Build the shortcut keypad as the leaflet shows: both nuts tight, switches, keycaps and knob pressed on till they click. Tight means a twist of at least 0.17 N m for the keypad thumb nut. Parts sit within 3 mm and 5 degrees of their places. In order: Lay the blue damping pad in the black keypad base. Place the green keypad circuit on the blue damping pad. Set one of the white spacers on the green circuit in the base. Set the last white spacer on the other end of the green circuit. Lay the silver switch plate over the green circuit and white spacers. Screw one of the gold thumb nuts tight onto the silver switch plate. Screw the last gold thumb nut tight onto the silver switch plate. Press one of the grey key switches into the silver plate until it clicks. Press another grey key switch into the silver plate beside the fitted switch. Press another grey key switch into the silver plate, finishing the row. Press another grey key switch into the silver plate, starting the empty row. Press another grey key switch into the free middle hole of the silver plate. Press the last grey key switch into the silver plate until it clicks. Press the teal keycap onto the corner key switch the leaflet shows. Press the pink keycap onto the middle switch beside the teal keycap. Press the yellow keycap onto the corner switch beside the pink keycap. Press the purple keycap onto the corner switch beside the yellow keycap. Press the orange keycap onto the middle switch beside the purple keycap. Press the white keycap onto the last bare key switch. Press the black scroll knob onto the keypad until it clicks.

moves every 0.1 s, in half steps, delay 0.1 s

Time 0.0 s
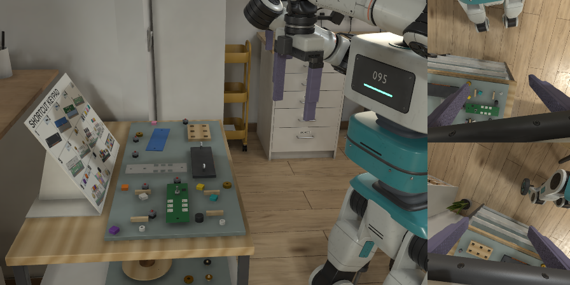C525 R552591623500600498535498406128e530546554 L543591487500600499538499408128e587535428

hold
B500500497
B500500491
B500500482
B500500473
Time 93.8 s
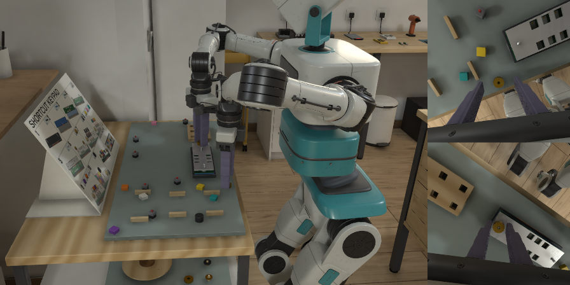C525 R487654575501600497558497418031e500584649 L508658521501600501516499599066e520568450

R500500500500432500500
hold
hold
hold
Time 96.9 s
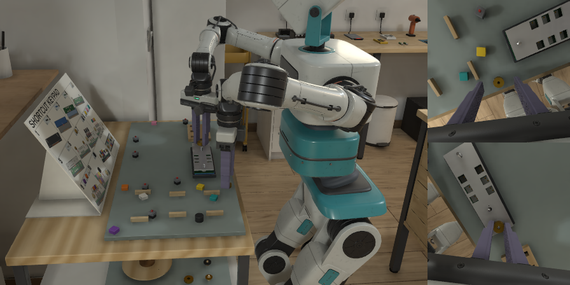C525 R489654574499600502422498562022e501578648 L508658521501600501516499599066e520568450

R500500500500618500500
R500500500500616500500
R498500501500616500500e503484497
R498500501500618500500
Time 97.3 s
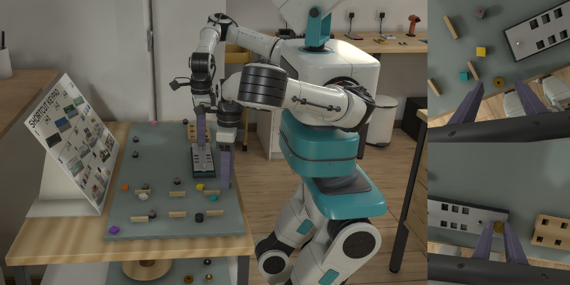C525 R488654574501600502500498600022e501575647 L508658521501600501516499599066e520568450

R498500501500618500500
R498500501500618500500
R498500501500618500500e504480494
R498500501500590500500
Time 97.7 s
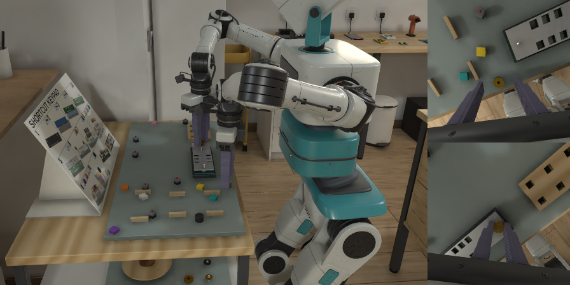C525 R487654574502600500579498562022e502572647 L508658521501600501516499599066e520568450

R500500500502542499500
hold
hold
R498500501500500500500
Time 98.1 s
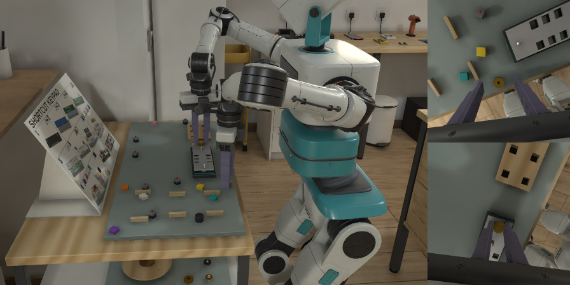C525 R486654574503600500597498525022e502569646 L508658521501600501516499599066e520568450

hold
R498500501500500500515
R500500500500500500509
hold
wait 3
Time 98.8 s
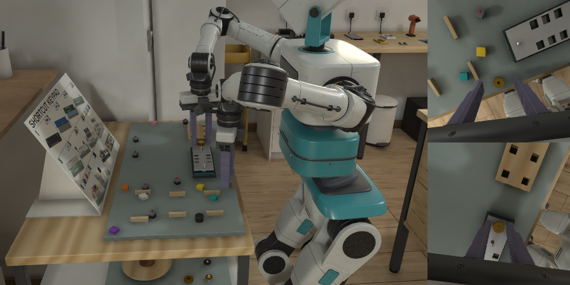C525 R486654574502600500597498525037e502569646 L508658521501600501516499599066e520568450

R500500500500498500500
R500500500500490500500
R500500500500476500500
R500500500500438500500
